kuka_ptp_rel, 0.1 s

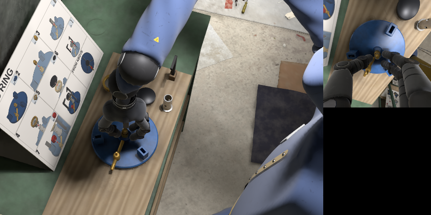R joints 126 3 -114 120 -54 21 -19, 529 143 74, -1 0 -100, -70 -71 1, 22, tips 0 -23 176, 15 22 178, -15 22 178. Torso joints 580. Camera 103 640 1428, 26 -40 -88, -78 -63 6

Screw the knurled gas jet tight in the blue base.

PTP_REL {A1 0.68, A2 -0.22, A3 -0.75, A4 0.22, A5 1.00, A6 0.08, A7 -10.25}
GRIP(21.6)
